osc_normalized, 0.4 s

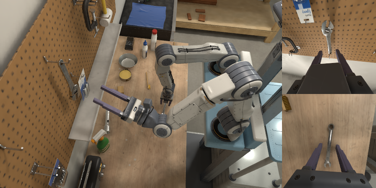R 536 -144 24, -2 -13 -99, -99 11 0, 46. L 810 269 709, 93 -22 29, 23 97 0, 46. Camera 633 657 1341, 5 -54 -84, -99 -13 2

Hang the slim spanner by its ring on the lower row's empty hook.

[-0.007, -0.007, -0.056, 0.000, 0.001, -0.007, -0.16, 0.000, 0.000, 0.000, 0.000, 0.000, 0.000, -0.14]
